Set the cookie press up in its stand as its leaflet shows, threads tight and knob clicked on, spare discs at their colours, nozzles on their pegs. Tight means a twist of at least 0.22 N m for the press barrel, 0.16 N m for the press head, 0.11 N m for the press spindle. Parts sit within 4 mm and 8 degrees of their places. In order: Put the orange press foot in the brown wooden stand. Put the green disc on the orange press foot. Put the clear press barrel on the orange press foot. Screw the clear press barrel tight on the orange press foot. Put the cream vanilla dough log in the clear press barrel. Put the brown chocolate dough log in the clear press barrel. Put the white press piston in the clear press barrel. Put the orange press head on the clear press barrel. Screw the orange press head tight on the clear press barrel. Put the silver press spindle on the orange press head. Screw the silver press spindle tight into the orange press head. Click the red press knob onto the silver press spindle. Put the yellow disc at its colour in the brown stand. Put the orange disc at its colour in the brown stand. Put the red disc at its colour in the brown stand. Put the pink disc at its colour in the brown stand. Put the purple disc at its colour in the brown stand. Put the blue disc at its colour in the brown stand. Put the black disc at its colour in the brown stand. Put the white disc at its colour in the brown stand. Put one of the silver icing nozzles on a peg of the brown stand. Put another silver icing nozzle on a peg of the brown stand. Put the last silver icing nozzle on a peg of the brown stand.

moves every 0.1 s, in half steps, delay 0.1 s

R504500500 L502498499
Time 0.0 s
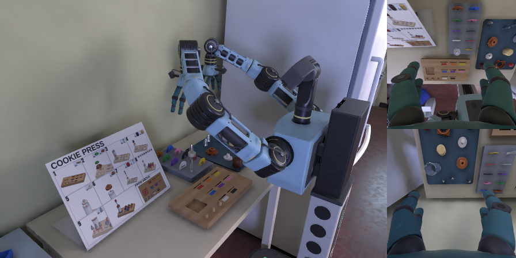C525 R519606605500600500439500421112t519434631i519566631m481566631r481434631e586585590 L492598527501600501561499580112t519566631i519434631m481434631r481566631e509579460

R504498500
R503492498e496494498 L504492500e499492503
R503484498e497486499 L504482500e499484503
R503474498e497476499 L504472500e499474503
R504466500e497468499 L502464499e499466503
R504456500e496458498 L502456499e499458503
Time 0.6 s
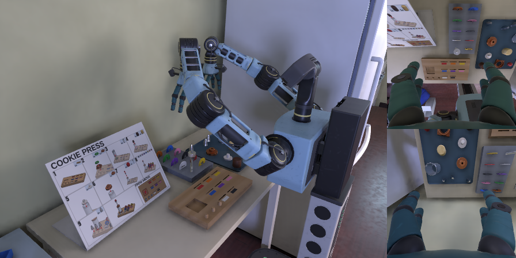C525 R519604605500600500439501421112t519434631i519566631m481566631r481434631e586583590 L492595527501600500561499580112t519566631i519434631m481434631r481566631e509576460

R504448500e494452494 L502448499e500450504
R503440498e490448485 L504440500e501446506
R503436498e487448480 L504434500e504444510
R503440498e490450488 L504440500e501446506
R504444500e493450493 L502444499e500448504
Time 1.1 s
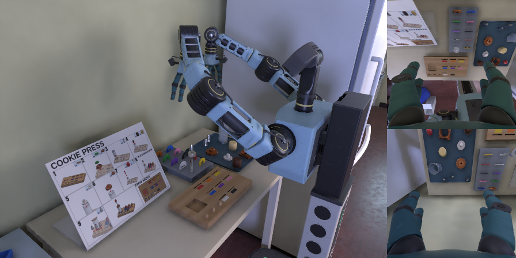C525 R519592605500600500439500421112t519434631i519566631m481566631r481434631e585572588 L492583527501600500561499580112t519566631i519434631m481434631r481566631e509565460

R504448500e496450498 L502448499e499450503
R504448500e496450498 L502446499e499450503
R504448500e496450498 L503446501e500448504
R504446500e495450496 L503446501e500448504
R504448500e498450501 L504448500e499448503
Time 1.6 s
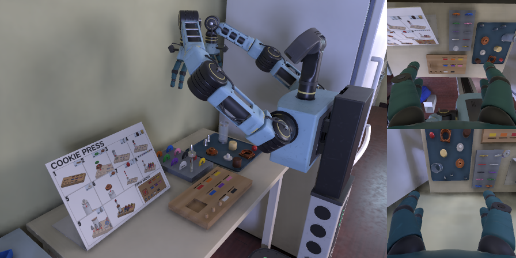C525 R519580605500600500439500421112t519434631i519566631m481566631r481434631e584560587 L492571527501600500561499580112t519566631i519434631m481434631r481566631e509553461

R505448497e498450501 L503446498e499448503
R505450497e498452501 L503448498e499450503
R503448498e496450493 L503446501e500450504
R504448500e496452498 L503448501e499450503
R504446500e495450496 L503446501e500448504
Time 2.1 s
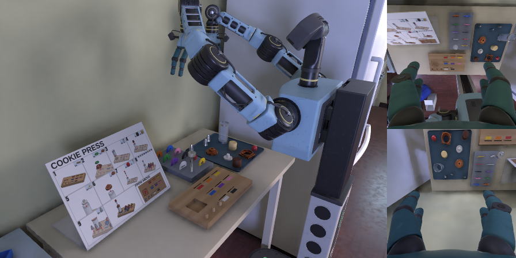C525 R519569605500600500439501421112t519434631i519566631m481566631r481434631e584549587 L492560527501600501561499580112t519566631i519434631m481434631r481566631e509542461

R506448499e498452501 L503448498e499448503
R506448499e495450496 L503446498e499448503
R506450499e497452499 L503448498e499450503
R504448500e494452494 L503448501e500450504
R503450498e497452499 L503450501e498450504
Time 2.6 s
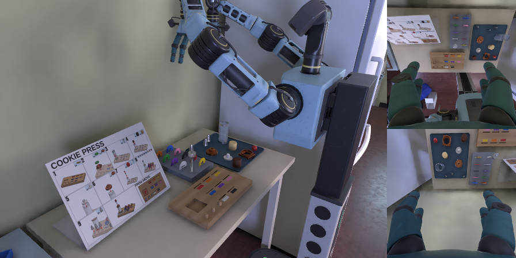C525 R519557605500600500439501421112t519434631i519566631m481566631r481434631e584537587 L492548526501600500561499580112t519566631i519434631m481434631r481566631e509530461

R503446498e495450496 L503446501e499448506
R504448500e497450499 L503446498e499448503
R506448499e497450499 L503446498e499448503
R506448499e496450498 L503446498e500448504
R506448499e496450498 L504446500e500448504
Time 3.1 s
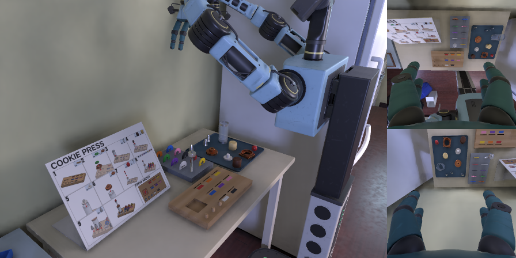C525 R519545605500600500439501421112t519434631i519566631m481566631r481434631e584526587 L492537527501600500561499580112t519566631i519434631m481434631r481566631e509519461

R506448499e496452498 L504448500e500448504
R506450499e495452496 L504448500e500450504
R504452500e497454499 L503452501e498452504
R503452498e498452501 L503450501e498450504
R505454497e503450508 L503452498e497450502
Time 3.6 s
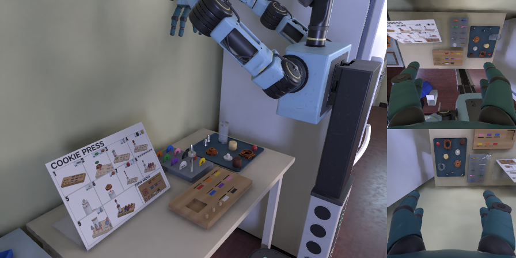C525 R519534605500600500439501421112t519434631i519566631m481566631r481434631e584514587 L492525527501600500561499580112t519566631i519434631m481434631r481566631e509507461

R506458499e505452511 L503456498e497452499
R506466499e504462510 L504464500e497460499
R506474499e500474504 L504474500e498472501
R504484500e497486499 L504484500e498484504
Re495496496
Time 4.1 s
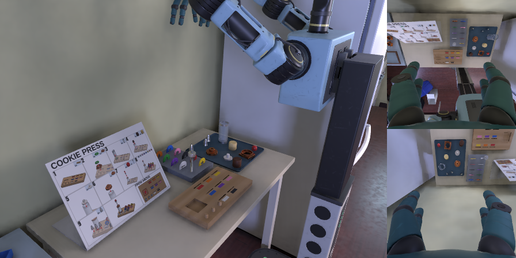C525 R519526605500600501439501421112t519434631i519566631m481566631r481434631e586504590 L492517527501600501561499580112t519566631i519434631m481434631r481566631e509498460

hold
hold
hold
hold
B501504502
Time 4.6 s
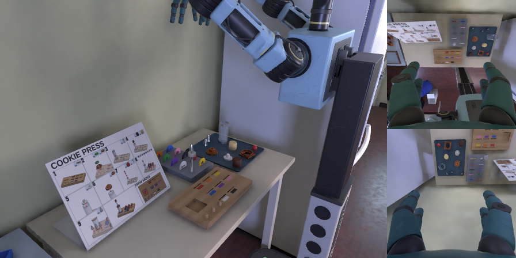C525 R519525605500600500439501421112t519434631i519566631m481566631r481434631e586504590 L492516527501600501561499580112t519566631i519434631m481434631r481566631e508497460

B503512507
R501500494 B504522513
B506531518
B507540523
B509547527
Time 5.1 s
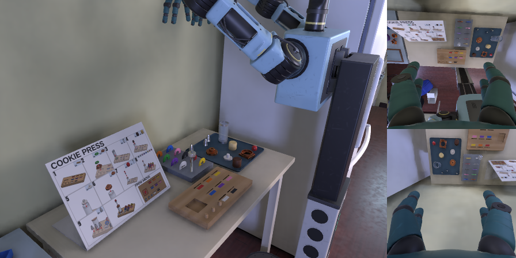C525 R507525595500600500443500418112t519434631i519566631m481566631r481434631e576504583 L484516515500600500557500582112t519566631i519434631m481434631r481566631e503497450

B510552530
B510555532
B510558533
B510559534
B510559534
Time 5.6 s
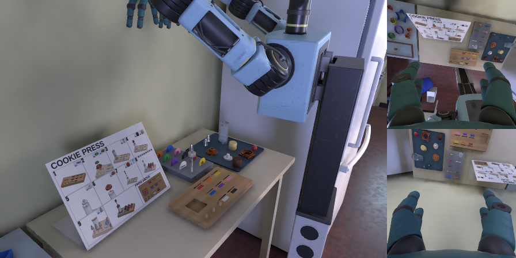C525 R474525560500600500453500412112t519434631i519566631m481566631r481434631e546504558 L461516478501600500547499588112t519566631i519434631m481434631r481566631e489497418

B510556533
B510552530
B509547527
B507540523
B506532519
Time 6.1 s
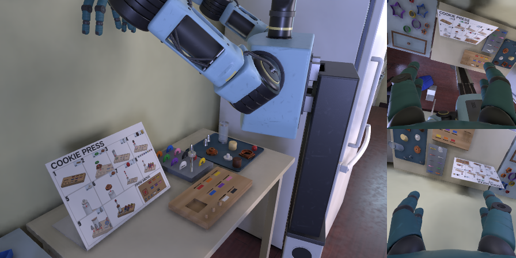C525 R447525522501600501463501407112t519434631i519566631m481566631r481434631e518504529 L443516439501600501537499593112t519566631i519434631m481434631r481566631e478497383

L510496508 B505523514
B503514508
hold
hold
hold
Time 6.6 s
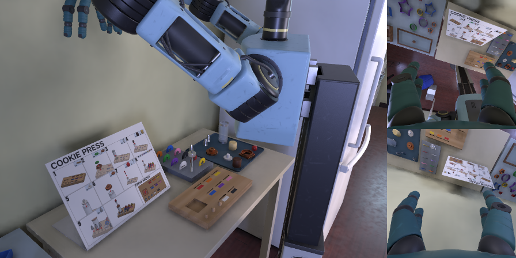C525 R440525511500600501466501406112t519434631i519566631m481566631r481434631e509504518 L439516428501600501533499594112t519566631i519434631m481434631r481566631e475497370

hold
hold
hold
hold
hold
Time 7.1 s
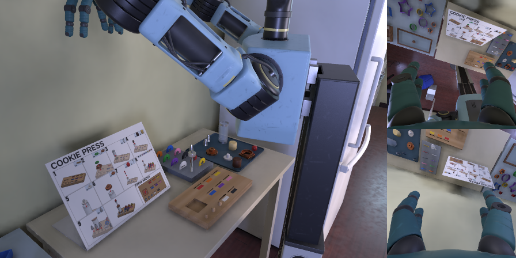C525 R440525511500600501466501406112t519434631i519566631m481566631r481434631e509504517 L439516428501600501533499594112t519566631i519434631m481434631r481566631e475497370

hold
R522516505
R541534505
R570558510e563502619
R593574513
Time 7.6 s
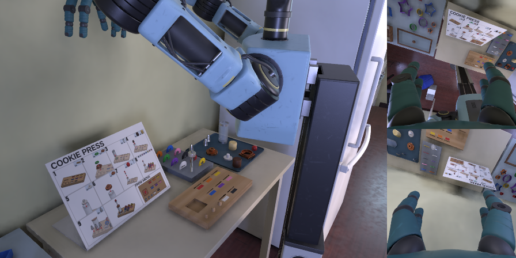C525 R444528512500600501466501406112t519434631i519566631m481566631r481434631e511504524 L439516428501600501533499594112t519566631i519434631m481434631r481566631e475497370

R604584515
R603586513
R602588512
R602590512
R603588513
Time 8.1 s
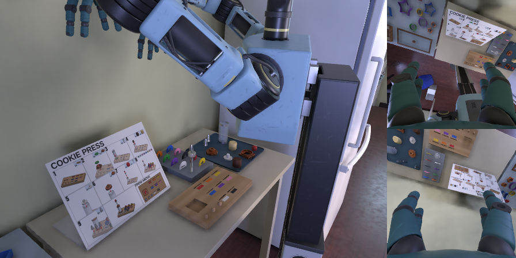C525 R465547515499600501466501406112t519434631i519566631m481566631r481434631e529508549 L439516429501600501533499594112t519566631i519434631m481434631r481566631e475497370

R604588515
R605590517
R606592519
R602590516
R594582514
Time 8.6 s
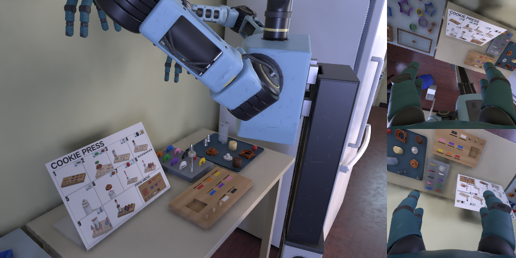C525 R487567519499600501466500406112t519434631i519566631m481566631r481434631e547519562 L439516429501600501533499594112t519566631i519434631m481434631r481566631e475497370

R574564508
R550544504
R526524500
hold
hold
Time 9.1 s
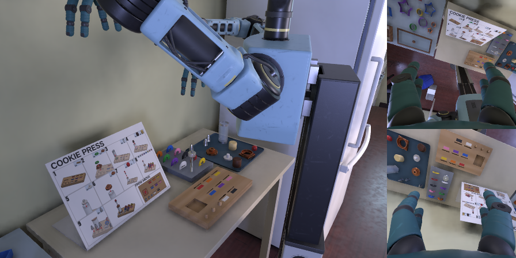C525 R499579521500600500466500406112t519434631i519566631m481566631r481434631e560528567 L439516429501600501533499594112t519566631i519434631m481434631r481566631e475497370

hold
hold
R503500498
hold
R503500498
R505500497
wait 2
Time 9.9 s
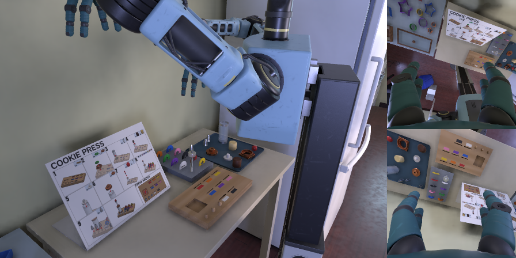C525 R500579521500600500466500406112t519434631i519566631m481566631r481434631e560528567 L439516429501600501533499594112t519566631i519434631m481434631r481566631e475497370

hold
R501498497
R501500494497500499500
R501502483490498499500
R500506467479498501500
R500508448468498501500
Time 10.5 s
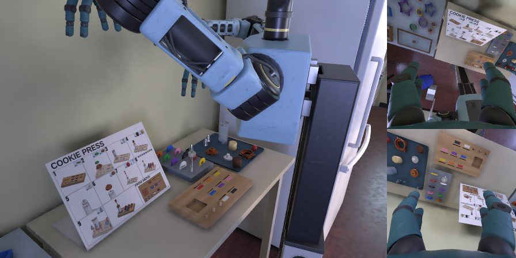C525 R500579519501600497467497406112t519434631i519566631m481566631r481434631e560528567 L439516429501600501533499594112t519566631i519434631m481434631r481566631e475497370

R497508431453498501500
R494500414440500502500
R486490402428504505500
R477474396416512510500
R463456400409522512500e525538506
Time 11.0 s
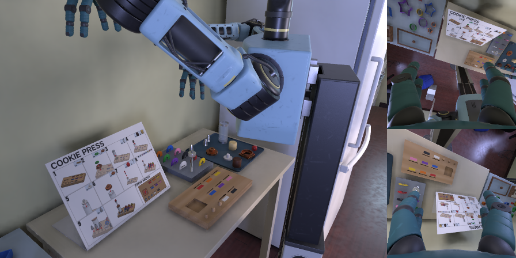C525 R498579501499591458467460414112t519434631i519566631m481566631r481434631e561532567 L439516429501600501533499594112t519566631i519434631m481434631r481566631e475497370

R445436416404534516500e528540504
R426422445400550518500e533540503
R403416485402566517500e542538500 Le499500503
R385418532407582513500e546530497
R382432579415594508500e548522494
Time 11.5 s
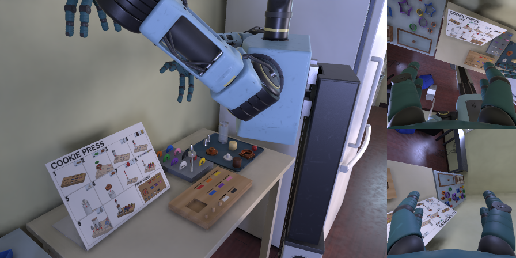C525 R482563486468541414456414475112t519434631i519566631m481566631r481434631e567539568 L439516429501600501533499594112t519566631i519434631m481434631r481566631e475497370

R395450608427598501500e550514493
R422466613442590494500e547506492
R453478595455576488500
R478486566467558485500
R492496536482544483500
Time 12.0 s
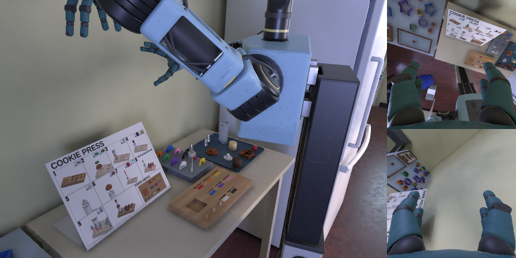C525 R462552507419506441461420545112t519434631i519566631m481566631r481434631e577542567 L439516429501600501533499594112t519566631i519434631m481434631r481566631e475497370

R493510511504532483500
R488532503532524487500e484504501
R479552508560516493500e474558500 Le497500499
R478570525581510497500e474596493
R481588557594510495500e487634480
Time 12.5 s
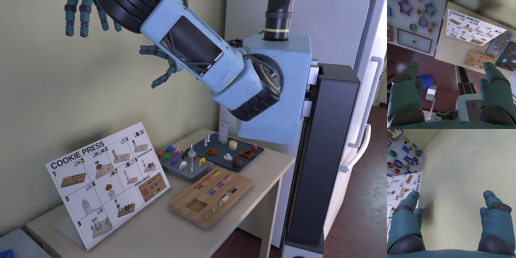C525 R458557510410519460464417542112t519434631i519566631m481566631r481434631e577542567 L439516429501600501533499594112t519566631i519434631m481434631r481566631e475497370

R494612600609512489500e508658464
R520634641611514478500e534660445
R554646657599510462500e555640433
R586642644579504453500e561610428
R617646637568498443500e565588424
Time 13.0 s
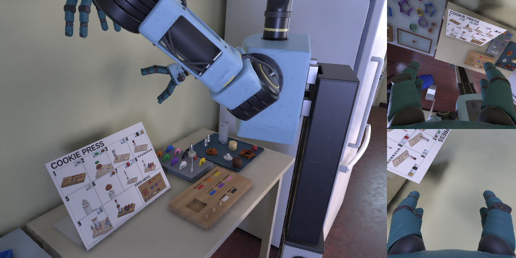C525 R460583533414550488453414481112t519434631i519566631m481566631r481434631e579568560 L439516429501600501533499594112t519566631i519434631m481434631r481566631e475497370

R646648628557494436500e573566421
R672644616545488429500e576546422
R694634598534484427500e577528423
R708618580524482429500e575512427
R711596559516480431500e571500432
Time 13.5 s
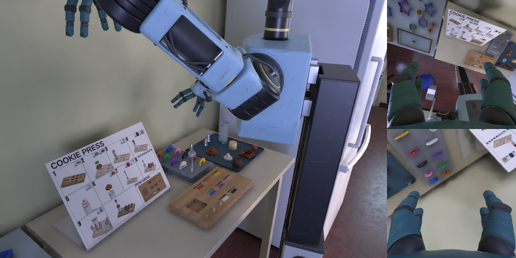C525 R496615559447585507425457449112t519434631i519566631m481566631r481434631e597582542 L439516429501600501533499594112t519566631i519434631m481434631r481566631e475497370

R708576542507480436500e562492437
R694556527501482441500e554486447
R675538515496484448500e545482455
R648524506494486457500e537480465
R619514501493488467500e530482472
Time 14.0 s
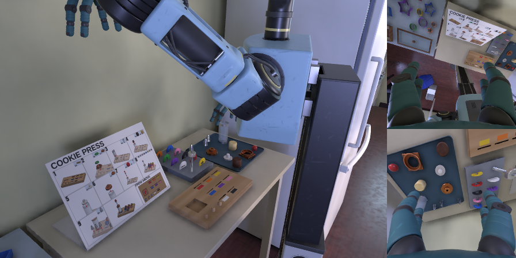C525 R540630567486599504423492437112t519434631i519566631m481566631r481434631e612581527 L439516429501600501533499594112t519566631i519434631m481434631r481566631e475497370

R587508500494492475500e521486480
R556502498498494485500e511492488
R527500497499498491500
hold
hold
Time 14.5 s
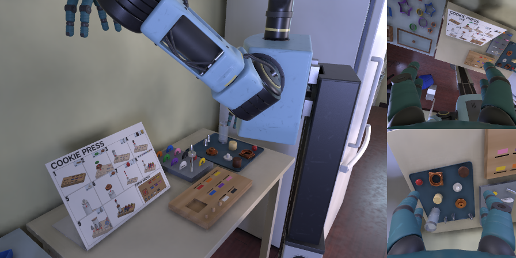C525 R556631567500600500426500433112t519434631i519566631m481566631r481434631e617578522 L439516429501600501533499594112t519566631i519434631m481434631r481566631e475497370

hold
hold
hold
R499498498
hold
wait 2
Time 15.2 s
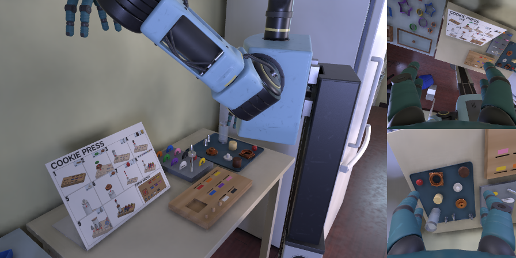C525 R556631567501600500426501433112t519434631i519566631m481566631r481434631e616578522 L439516429501600501533499594112t519566631i519434631m481434631r481566631e475497370

hold
R507488503t500511500i500489500m500489500r500511500
R514484508t500512500i500488500m500488500r500512500
R522502517t500511500i500489500m500489500r500511500
R530532521t500511499i500490499m500490499r500510499
R536562527t500511500i500489500m500489500r500511500e492522479
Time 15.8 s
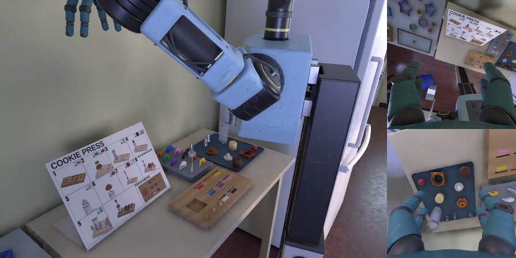C525 R557630569501600500426500433094t519445631i519555631m481555631r481445631e617577522 L439516429501600501533499594112t519566631i519434631m481434631r481566631e475497370

R540580527t500510500i500489500m500489500r500511500e487530475
R539596525t500503500i500494500m500494500r500506500e484530479
R535604523t500511499i500483499m500483499r500517499e485524488
R532602518t500503500i500496500m500496500r500504500
R527592514t500512499i500485499m500485499r500515499
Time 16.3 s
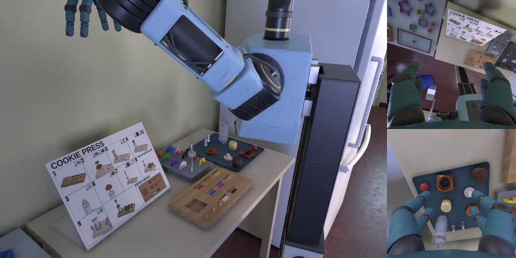C525 R565648575500600499426500433069t519457631i519542631m481542631r481457631e614582519 L439516429501600501533499594112t519566631i519434631m481434631r481566631e475497370

R520574509t500497500i500505500m500505500r500495500
R512558504t500496500
R506536501
R503518501
hold
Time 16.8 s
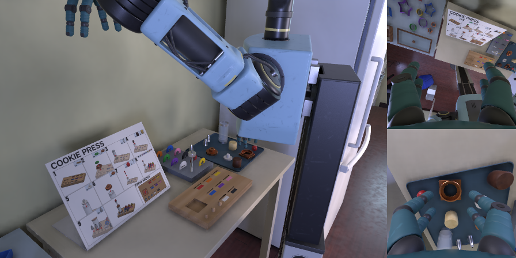C525 R569664578501600500426500433065t519459631i519540631m481540631r481460631e611586519 L439516429501600501533499594112t519566631i519434631m481434631r481566631e475497370

hold
hold
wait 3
R502518496
R505536497500498500500
R505548497
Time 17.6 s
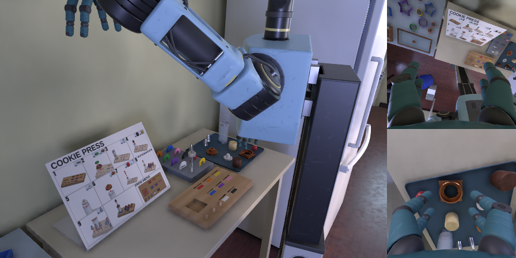C525 R569666578501600500426501433068t519458631i519542631m481542631r481458631e611586519 L439516429501600501533499594112t519566631i519434631m481434631r481566631e475497370

R504548500
R503542498
R502534499
R503520498
R502508499501500502500
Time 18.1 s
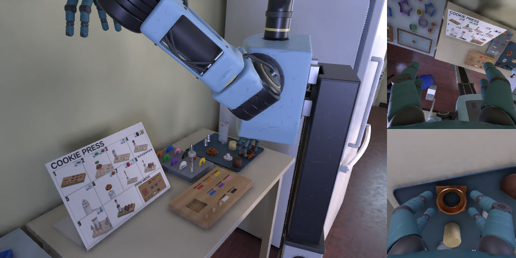C525 R569676578501600500426500432068t519458631i519542631m481542631r481458631e608589520 L439516429501600501533499594112t519566631i519434631m481434631r481566631e475497370

hold
hold
hold
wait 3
Rt500505500i500495500m500495500r500505500
hold
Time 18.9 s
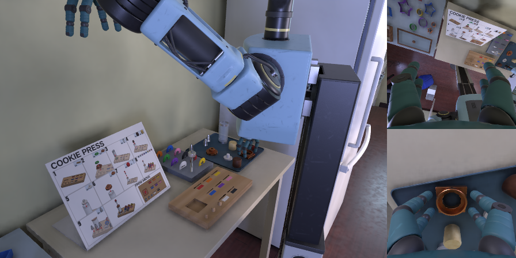C525 R570677578500600500426500432068t519458631i519542631m481542631r481458631e607589520 L439516429501600501533499594112t519566631i519434631m481434631r481566631e475497370

Rt500505500i500495500r500505500
Rt500505500i500495500m500495500r500505500
Rt500505500i500495500m500495500r500505500
Rt500505500i500495500m500495500r500505500
Rt500505500i500495500m500495500r500505500
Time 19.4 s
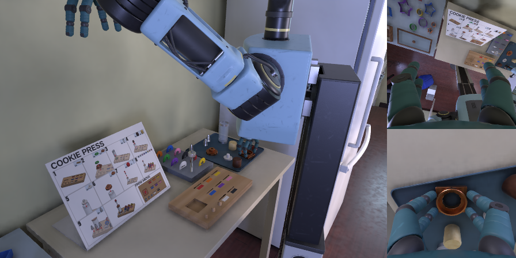C525 R570677578500600500426500432053t519466631i519535631m481535631r481465631e607589520 L439516429501600501533499594112t519566631i519434631m481434631r481566631e475497370

Rt500505500i500495500m500495500r500505500
Rt500505500i500495500m500495500r500505500
Rt500499500i500499500m500499500r500505500
Rt500507499i500488498m500488498r500512498
Rt500516496i500475493m500475493r500524493
Rt500523492i500466487m500465487r500533487
Rt500522493
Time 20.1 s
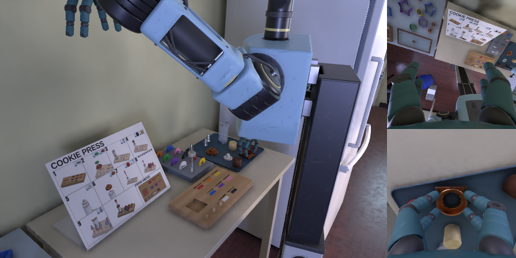C525 R570677578500600500426500432042t519471631i519530631m481530631r481471631e607589520 L439516429501600501533499594112t519566631i519434631m481434631r481566631e475497370

Rm500468488
Rt499520494r500531488
R502486499
R502464499
R495444489
R487434468
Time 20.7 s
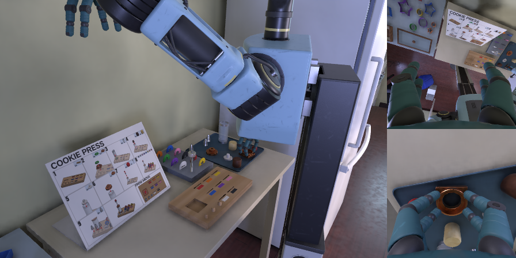C525 R569674578500600500426500432041t519472630i519529631m481529631r481472631e608588520 L439516429501600501533499594112t519566631i519434631m481434631r481566631e475497370

R471438443e524490466
R456448419e517498456
R443462401
R438474393
R437482388498496501500
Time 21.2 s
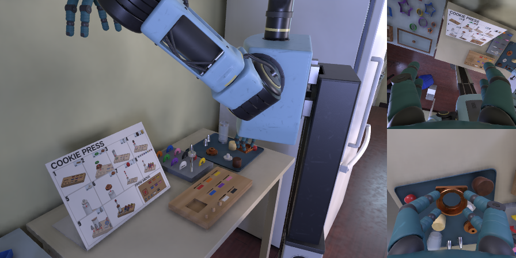C525 R563662566500600501426501432041t519472630i519529631m481529631r481472631e613586513 L439516429501600501533499594112t519566631i519434631m481434631r481566631e475497371

R436484387498490501500
R435488385498478501500
R432492384498462501500e493508488
R428496385498446501500e487512506
R426498386498434501500e481516522
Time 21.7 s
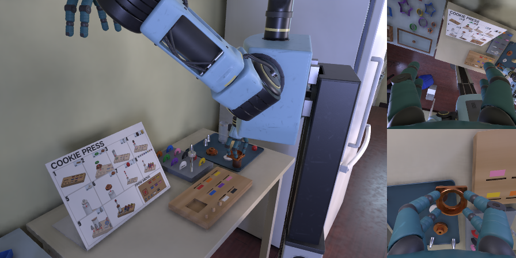C525 R548659541500600501435501424041t519472630i519529631m481529631r481472631e614587506 L439516429501600501533499594112t519566631i519434631m481434631r481566631e475497370

R427500388498426501500e475518535
R434502390498420501500e466522540
R439502392497418499500e457526541
R442502392497416499500e447532536
R440504393498416501500e436536530
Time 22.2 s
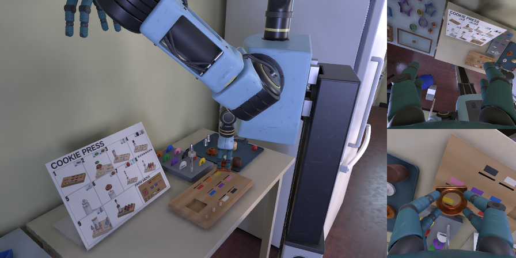C525 R533659517500600501485501401041t519472630i519529631m481529631r481472631e607592513 L439516429501600501533499594112t519566631i519434631m481434631r481566631e475497370

R439506395498416501500e426542521
R436508394498416501500e418544512
R436508394498418501500e410544500
R435508392498424501500e407540487
R436510394497430499500e405536477
